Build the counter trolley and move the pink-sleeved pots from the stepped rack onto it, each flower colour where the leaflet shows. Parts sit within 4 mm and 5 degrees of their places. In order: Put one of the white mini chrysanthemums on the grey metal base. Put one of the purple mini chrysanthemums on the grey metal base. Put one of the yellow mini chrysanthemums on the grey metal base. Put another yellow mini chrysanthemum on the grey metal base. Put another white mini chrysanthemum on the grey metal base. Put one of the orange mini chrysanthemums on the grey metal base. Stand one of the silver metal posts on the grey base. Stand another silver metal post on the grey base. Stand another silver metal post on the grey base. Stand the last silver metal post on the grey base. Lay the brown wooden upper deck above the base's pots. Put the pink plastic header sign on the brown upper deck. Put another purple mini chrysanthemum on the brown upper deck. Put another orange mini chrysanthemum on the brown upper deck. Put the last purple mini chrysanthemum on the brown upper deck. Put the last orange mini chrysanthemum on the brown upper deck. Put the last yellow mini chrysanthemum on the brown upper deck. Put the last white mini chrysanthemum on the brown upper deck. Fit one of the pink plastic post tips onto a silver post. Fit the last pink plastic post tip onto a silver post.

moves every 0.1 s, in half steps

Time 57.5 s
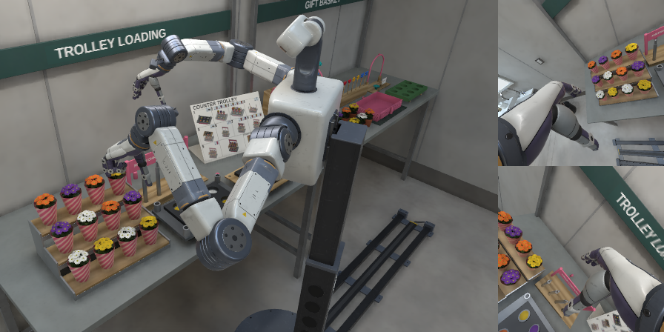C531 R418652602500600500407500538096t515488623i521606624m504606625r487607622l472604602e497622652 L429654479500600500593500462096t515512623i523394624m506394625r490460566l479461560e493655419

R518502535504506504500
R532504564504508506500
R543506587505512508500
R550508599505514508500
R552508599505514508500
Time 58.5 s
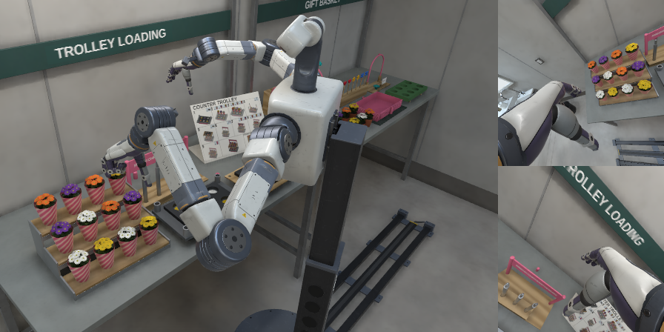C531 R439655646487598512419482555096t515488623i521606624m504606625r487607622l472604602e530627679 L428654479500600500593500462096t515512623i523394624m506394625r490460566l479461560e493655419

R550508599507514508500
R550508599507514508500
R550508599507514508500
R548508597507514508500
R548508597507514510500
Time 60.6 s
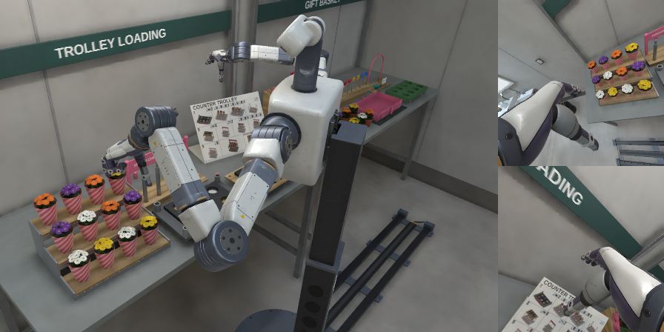C531 R470660708474591534444458571096t515488623i521606624m504606625r487607622l472604602e580635685 L429654479500600500593500462096t515512623i523394624m506394625r490460566l479461560e492657420

Le477532519
Le477530521
Le474532524
Le472534528
R500500500 Le470536532
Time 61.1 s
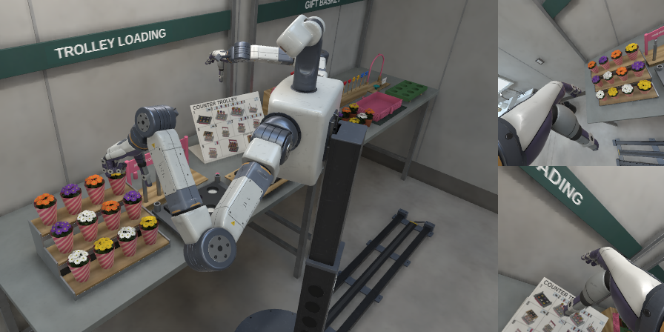C531 R470660708474591534444458571096t515488623i521606624m504606625r487607622l472604602e579635685 L429654479500600500593500462096t515512623i523394624m506394625r490460566l479461560e486666426

Le468536536
Le472530532
hold
hold
hold
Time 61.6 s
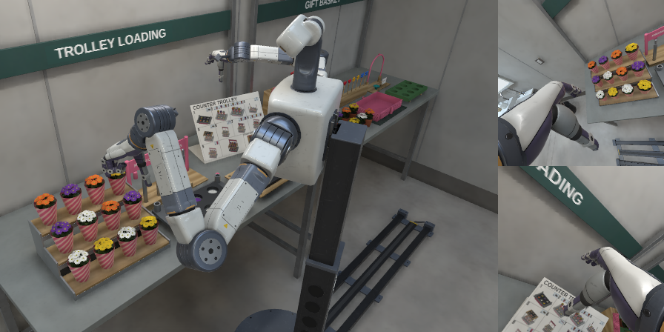C531 R470660708474591534444458571096t515488623i521606624m504606625r487607622l472604602e579635685 L428654479500600500593500462096t515512623i523394624m506394625r490460566l479461560e480672432

L485514515498508504500t500497501i500504501m500504500e511488487
L464530536494518506500t500489501i500508501m500511500e518474473
L449546551491526509500e516464473
L438556560491530511500t500494500i501505500m500505500
L434564566491532511500t500497500i500503500m500502500
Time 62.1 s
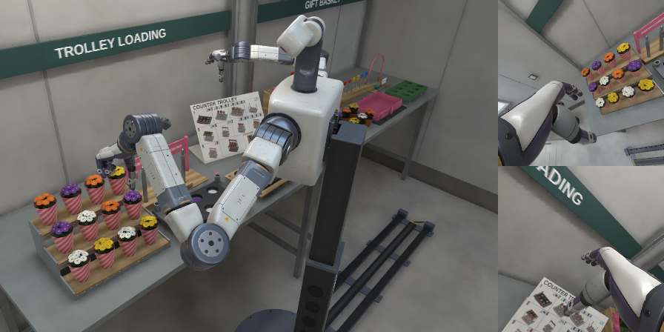C531 R470660708474591534444458571096t515488623i521606624m504606625r487607622l472604602e579635685 L419663488494600494585502447083t515502624i523403625m506404625r490460566l479461560e482665428

L434564568491534513500t500499500i500502500
L434564568491534513500i500501500e464518530
L434566566493534514500e459540546
L434568566493534514500t500501500
L436568566491532513500
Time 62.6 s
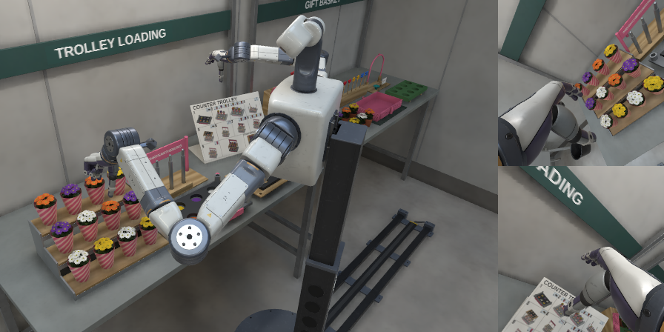C531 R470660708474591534444458571096t515488623i521606624m504606625r487607622l472604602e579635685 L399682507480597490562504422081t515501624i524405625m506405625r490460566l479461560e473670436

L438568564491532513500
L438572562491532513500
L440574560491532513500
L442576561493530514500
L442580557493528514500
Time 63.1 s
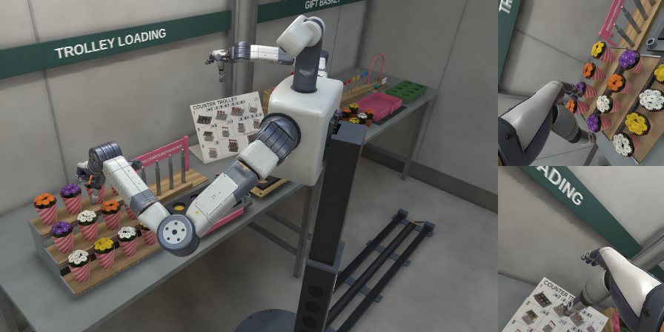C531 R470660708474591534444458571096t515488623i521606624m504606625r487607622l472604602e579635685 L383701523467594489538503407082t515502624i524405625m506405625r490460566l479461560e464679452

L444586555491528511500
L453586547493524510500
L463586540496520508500
L476574525498514506500
L489556511498506504500
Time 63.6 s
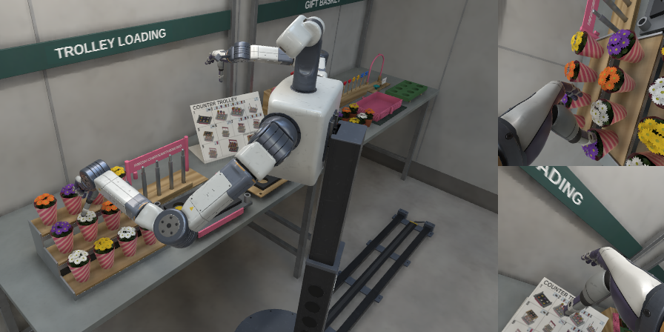C531 R470660708474591534444458571096t515488623i521606624m504606625r487607622l472604602e579635685 L373722532460591491521500402082t515502624i524405625m506405625r490460566l479461560e460686465

L498530504
hold
hold
hold
L498516500
L496536500
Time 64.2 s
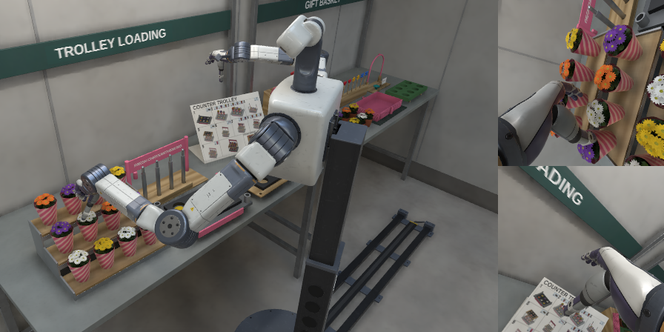C531 R470660708474591534444458571096t515488623i521606624m504606625r487607622l472604602e579635685 L373726533459591491521499402082t515502624i524405625m506405625r490460566l479461560e461687467

L498550502
L500552502
L502546500
L500536500
L500520500
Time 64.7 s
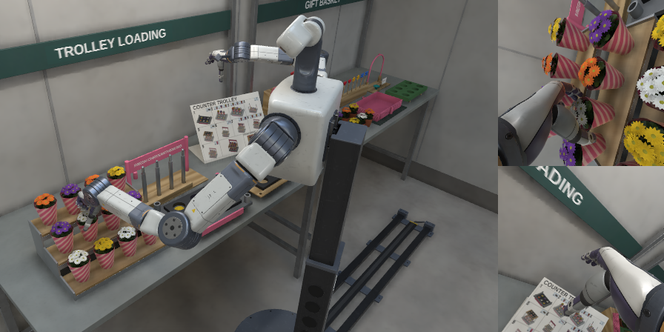C531 R470660708474591534444458571096t515488623i521606624m504606625r487607622l472604602e579635685 L372738533459591491521499402082t515502624i524405625m506405625r490460566l479461560e463690469

hold
hold
hold
Lt500488500i500512500m500512500
Lt500495501i500502500m500502500l500500499
Lt500496500i500503500m500503500
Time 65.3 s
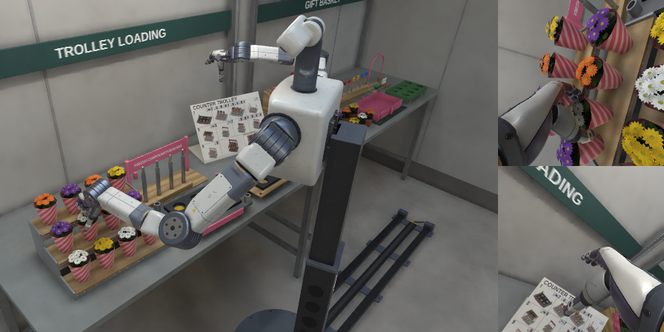C531 R470660708474591534444458571096t515488623i521606624m504606625r487607622l472604602e579635685 L372738533459591491521499402068t515495625i524412626m506412625r490460566l479461560e463691469

Lt500497500i500504500m500505500
Lt500498500i500504500m500505500
Lt500497500i500504500m500505500
Li500501500m500501500
Lt500491500i500503500m500503499r500499498l500500499
Lt500486499i500505500m500506499r500500497l501500497
Lt500486499i499506500m500507499r500500497
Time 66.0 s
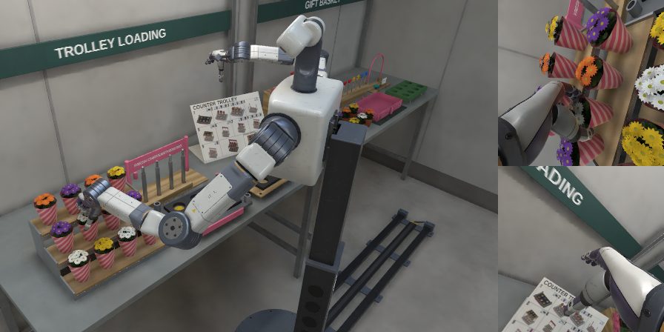C531 R470660708474591534444458571096t515488623i521606624m504606625r487607622l472604602e579635685 L372738533459591491521499402063t515492625i524414626m506414625r490460564l479461557e463691469

Lt500486499i499508500m500509499r500500497l501499497
Lt500486499i499509500r500500497
Lr500500497l500500498
Lr500500497l500500498
hold
L500484500i500507499r500499497l500499498
L500458500
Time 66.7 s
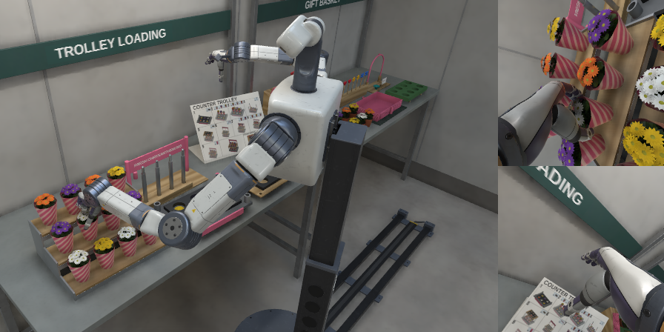C531 R470660708474591534444458571096t515488623i521606624m504606625r487607622l472604602e579635685 L372737533459591491521499402062t515492624i524415626m506415625r491460559l479460553e463690469

L500428500
L502404502i499507500r499499499l500499499
L510394507500502500500
L521394517
L536404532500502500500r500499499
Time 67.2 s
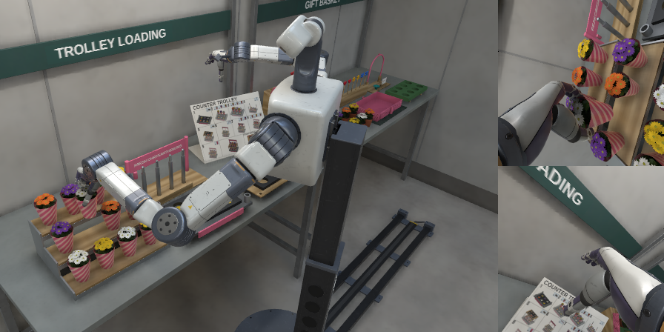C531 R470660708474591534444458571096t515488623i521606624m504606625r487607622l472604602e579635685 L375711536458591491520500402062t515492624i524415625m506415625r490459557l478459551e459684465

L553422547500502500500
L569442558500504500500
L576460567500504498500
L582476571500506498500
L582490571500506500500
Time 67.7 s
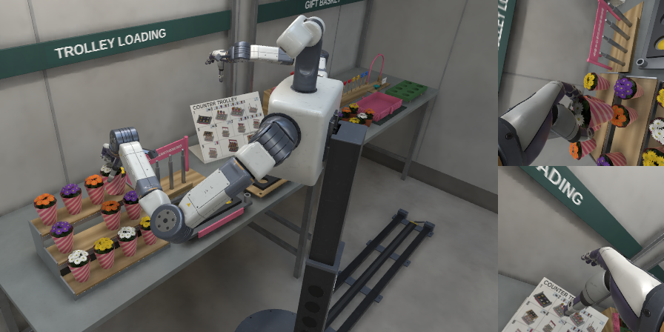C531 R470660708474591534444458571096t515488623i521606624m504606625r487607622l472604602e579635685 L395699552458591493516500401062t515492624i524415625m506415625r490458556l478459551e458684468

L584502571500504500500
L584508573500504500500
L584514573500506498500
L582520571500506498500
L582524571500506500500e517536549
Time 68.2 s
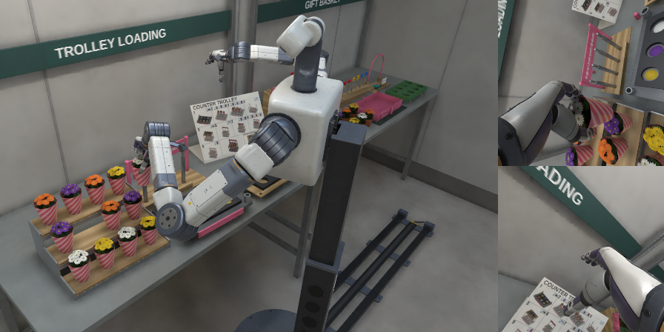C531 R470660708474591534444458571096t515488623i521606624m504606625r487607622l472604602e579635685 L417702571458591495512499401062t515492624i524415625m506415625r490458556l478459551e459690478

L582526571
L582528569502504500500
L582534569500506498500
L580536569500506500500
L578538569500504500500
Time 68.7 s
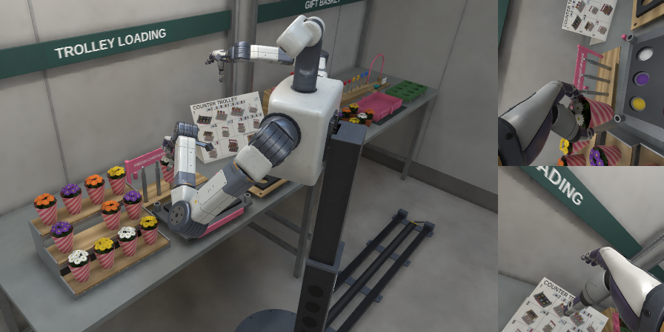C531 R470660708474591534444458571096t515488623i521606624m504606625r487607622l472604602e579635685 L438711590458591497507500400062t515492624i524415625m506415625r490458556l478459551e465699492

L578542567500504500500
L578542567500506500500
L578546567
L576546565502504500500
L574552563502504500500
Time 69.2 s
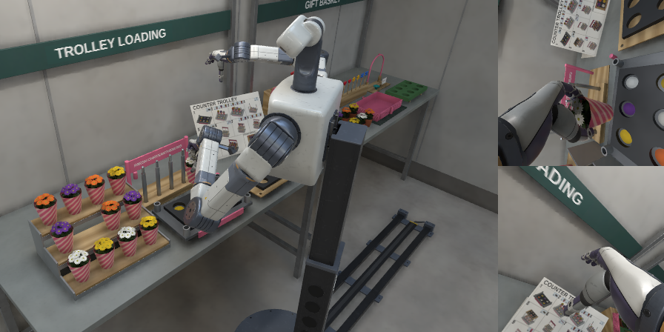C531 R470660708474591534444458571096t515488623i521606624m504606625r487607622l472604602e579635685 L459723608458591498503500400062t515492624i524415625m506415625r490458556l478459551e475706506

L572554561500506500500
L569558558
L563560556502504500500
L551560543502504500500
L532552526
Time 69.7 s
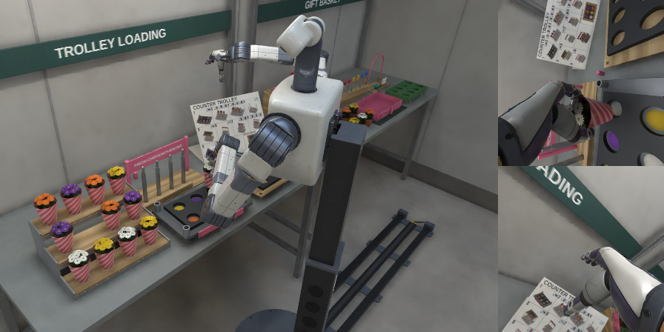C531 R470660708474591534444458571096t515488623i521606624m504606625r487607622l472604602e579635685 L475739621458591500500500400062t515492624i524415625m506415625r490458556l478459551e486710517

L515536511
L504516502
hold
hold
hold
L500502500
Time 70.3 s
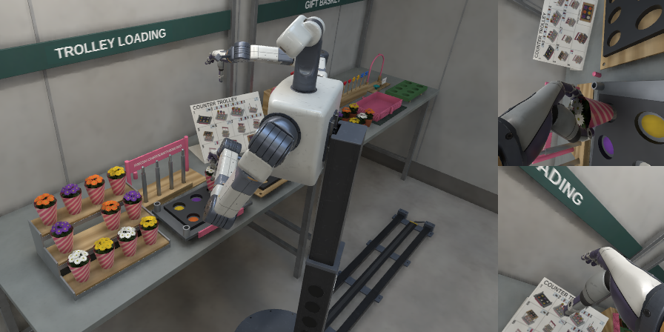C531 R470660708474591534444458571096t515488623i521606624m504606625r487607622l472604602e579635685 L476742622458591500500500400062t515492624i524415625m506415625r490458556l478459551e488711517

L498506500
L496510500
L498512500
L498512500
L500512500
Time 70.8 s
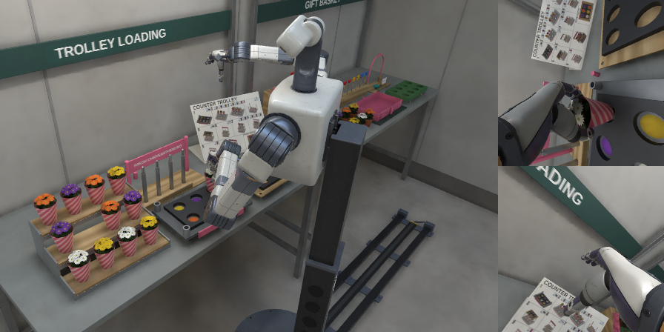C531 R470660708474591534444458571096t515488623i521606624m504606625r487607622l472604602e579635685 L475745622458591500500500400062t515492624i524415625m506415625r490458556l478459551e488711517

L500510500
L502510500
L500510500
L500512500
L500512500
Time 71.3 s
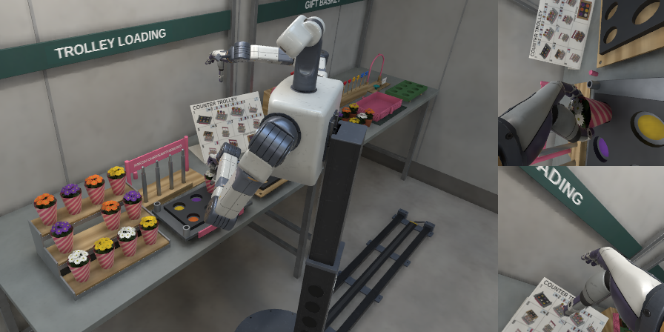C531 R470660708474591534444458571096t515488623i521606624m504606625r487607622l472604602e579635685 L475748622458591500500500400062t515492624i524415625m506415625r490458556l478459551e489712517

L500508500
hold
Lt502485499r500499499
hold
Lt502487500i499506500m500507499r500499500
Lt500495500i500503500m500503500
Lt500501500i500499500m500499500r500501500
Lt500503500i500497500m500497500
Lt500504500i500495500m500495500
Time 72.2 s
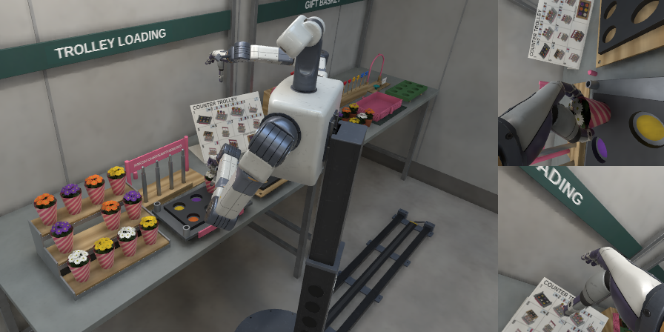C531 R470660708474591534444458571096t515488623i521606624m504606625r487607622l472604602e579635685 L475749622458591500500500400066t515494624i524414625m506413625r490458556l478459551e489712517

Lt500509500i500491500m500491500r500500503l500501501
Lt500507500i500493500m500493500r500501504l500502505
Lt500504500r500501507
Lm501500500l500501503
Lr500501504l501500502
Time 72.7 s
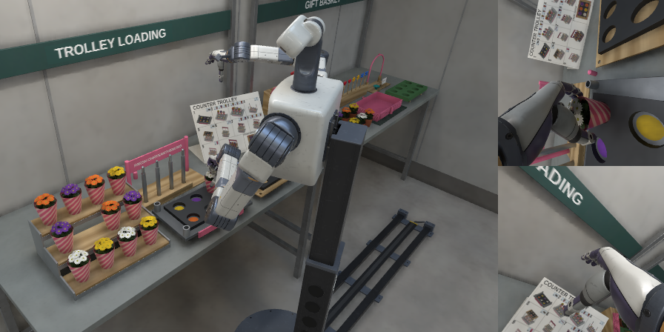C531 R470660708474591534444458571096t515488623i521606624m504606625r487607622l472604602e579635685 L475749622458591500500500400082t515502624i524405625m506405625r490459563l478461556e489712517

Lr500500502
Lr500500502l500500502
Ll500500502
L500498500r500500501
L500478500
L498450498l500500501
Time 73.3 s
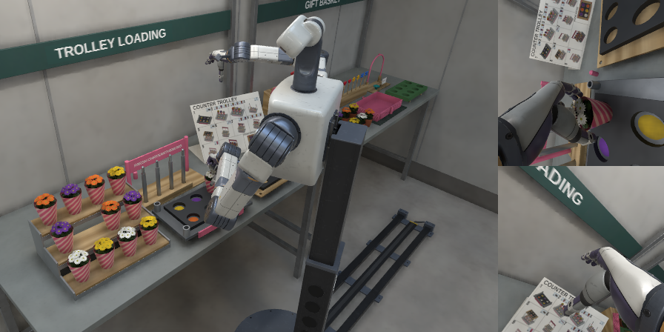C531 R470660708474591534444458571096t515488623i521606624m504606625r487607622l472604602e579635685 L475747622458591500500500400081t515502624i524405625m507405625r490459566l479461559e489712517

L489436489
L475432476498498500500
L452438459
L435446444500496500500
L422454431
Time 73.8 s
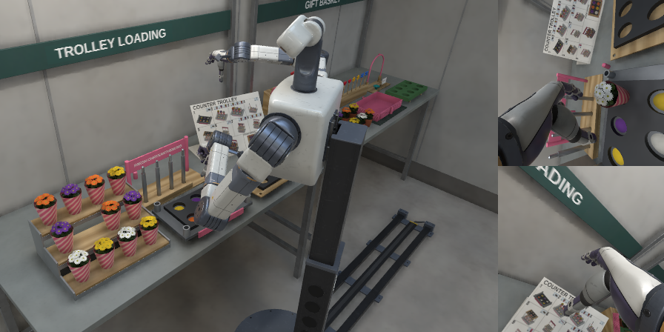C531 R470660708474591534444458571096t515488623i521606624m504606625r487607622l472604602e579635685 L464729612458591499502500400081t515502624i524405625m507405625r490459566l478461560e481709512

L420460429500496500500
L418466429500496500500
L418472429498494500500
L418474427e460472433
L418476427500496500500
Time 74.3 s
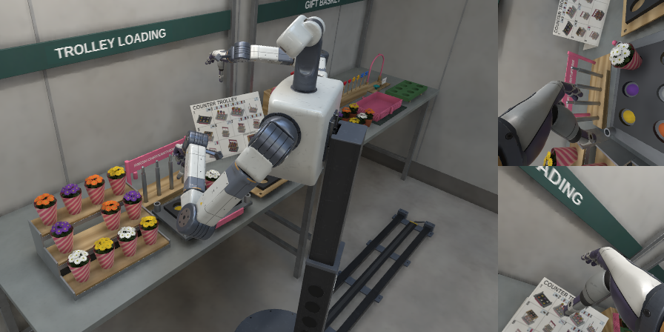C531 R470660708474591534444458571096t515488623i521606624m504606625r487607622l472604602e579635685 L443721593458591498505500400081t515502624i524405625m507405625r490459566l478461560e471704495

L416478427500496500500
L416482427500494500500
L415482425
L417484425500496500500
L417486425500496500500
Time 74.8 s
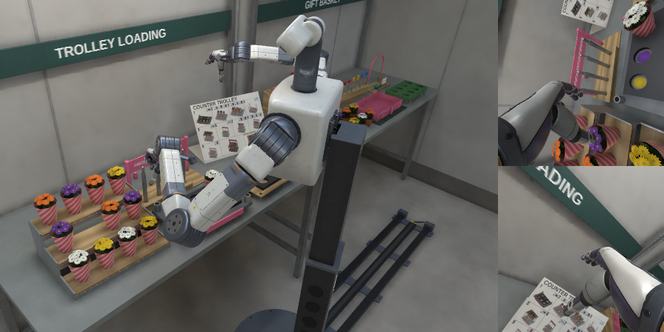C531 R470660708474591534444458571096t515488623i521606624m504606625r487607622l472604602e579635685 L422716575458591496509500400081t515502624i524405625m507405625r490459566l478461560e464696478

L416488427500496500500
L416488427500494500500
L417490425
L417492425500496500500
L415494425498496500500
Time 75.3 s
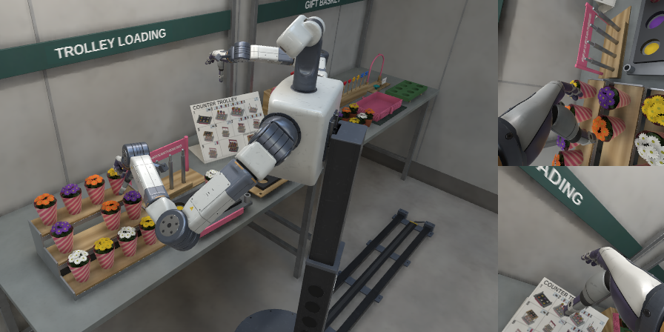C531 R470660708474591534444458571096t515488623i521606624m504606625r487607622l472604602e579635685 L398714553458591495513500401081t515502624i524405625m507405625r490459566l478461560e461687465

L416496427500494500500
L417498425
L417502425500496500500
L417504425500496500500
L417508425500496502500
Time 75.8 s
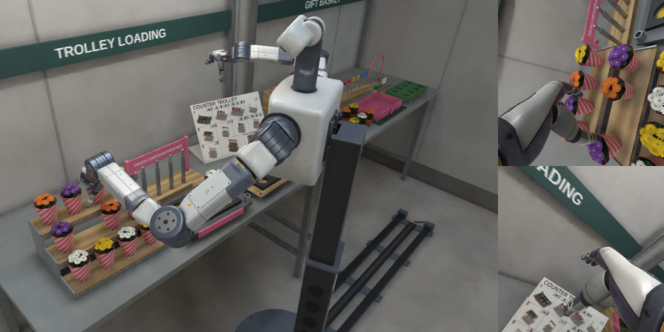C531 R470660708474591534444458571096t515488623i521606624m504606625r487607622l472604602e579635685 L375714533459591493517500401081t515502624i524405625m507405625r490459566l478461560e459680461

L417512425500494502500
L420524431
L428534437498496500500
L449542455
L473542476
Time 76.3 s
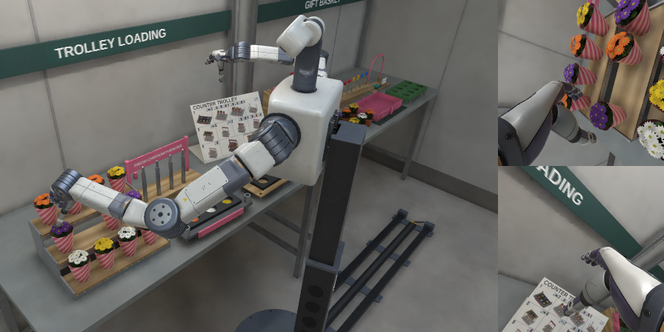C531 R470660708474591534444458571096t515488623i521606624m504606625r487607622l472604602e579635685 L358722518459591491520500402081t515502624i524405625m507405625r490459566l478461560e454678466

L491530491
hold
L500500500
hold
L500502500
